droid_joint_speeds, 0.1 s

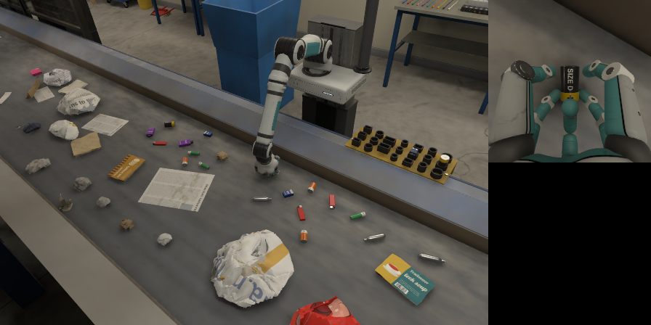R joints -10 61 86 -9 57 -48, 544 57 27, -37 -20 -91, 36 87 -34, 45, tips 0 -47 146, 44 -15 147, 14 18 151, 13 -17 93, -22 -8 150. Torso joints 796. Base. Camera 1488 843 1189, -53 -53 -66, -65 76 -8

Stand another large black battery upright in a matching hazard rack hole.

[0.06, -0.32, 0.42, 0.02, -0.23, -0.06, 0.81, 0.000, 0.000, 0.000, 0.000, 0.000, 0.000, 0.000, 0.000, 0.000, 0.000, 0.000, 0.000, 0.000, 0.000, 0.000, 0.001, 0.000, 0.000, 0.00]
